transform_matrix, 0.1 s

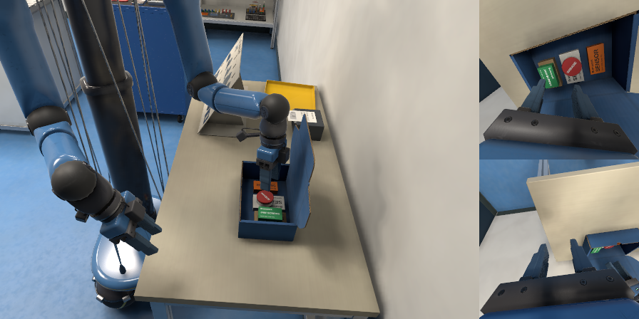R 591 -81 1042, 26 47 -84, -87 49 0, 44. L 543 283 1020, 17 -3 -99, -49 87 -11, 52. Base. Camera 1038 -158 1677, -62 41 -67, 51 86 6
right matrix: -0.411 -0.873 0.264 0.591 -0.734 0.488 0.472 -0.081 -0.541 0.000 -0.841 1.042; gripper: 0.044
left matrix: -0.857 -0.488 0.168 0.543 -0.500 0.866 -0.033 0.283 -0.129 -0.113 -0.985 1.020; gripper: 0.052
base: 0.000 0.000 0.000

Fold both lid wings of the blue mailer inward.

right matrix: -0.178 -0.979 0.100 0.571 -0.830 0.204 0.519 -0.069 -0.529 0.009 -0.849 1.045
left matrix: -0.942 -0.237 0.239 0.518 -0.263 0.961 -0.081 0.292 -0.211 -0.139 -0.968 1.033
